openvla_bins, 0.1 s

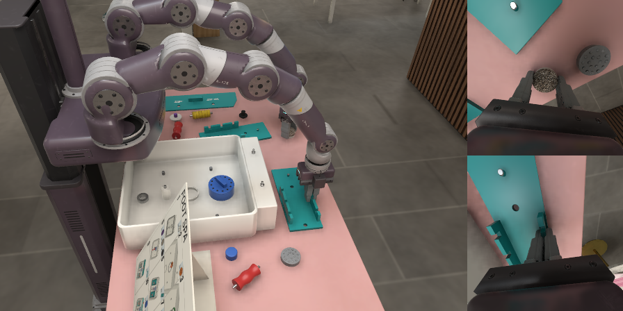R 230 121 1130, 0 75 66, 99 -9 10, 8. L 203 -89 1380, 0 75 66, 61 -52 60, 46. Base. Camera 1637, 0 -75 -66

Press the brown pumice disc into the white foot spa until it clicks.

128 127 127 128 128 128 1 128 127 127 128 128 128 98 128 128 128
